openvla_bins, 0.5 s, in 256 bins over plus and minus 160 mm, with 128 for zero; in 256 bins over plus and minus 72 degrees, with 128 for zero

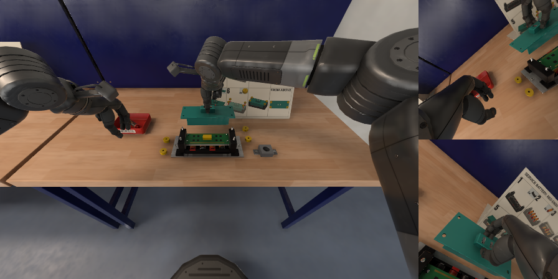R -6 -126 543, 0 70 71, 0 -71 70, 22, tips 15 28 124, 24 65 125, 7 65 125, -9 40 57, -21 40 52. L -269 -29 431, 0 70 71, 0 71 -70, 21, tips 15 -29 125, 24 -64 125, 6 -65 125, -10 -41 66, -22 -39 59. Base. Head 0 36. Camera 414, 0 -70 -71

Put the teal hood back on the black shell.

127 155 75 129 131 127 20 128 128 128 128 128 128 128 128 128 128 130 127 127 129 127 128 128 128 128 128 128 55 128 128 128 128 128 128 128 128 128 128 128 128 128 128 128 128 128 128 128 128
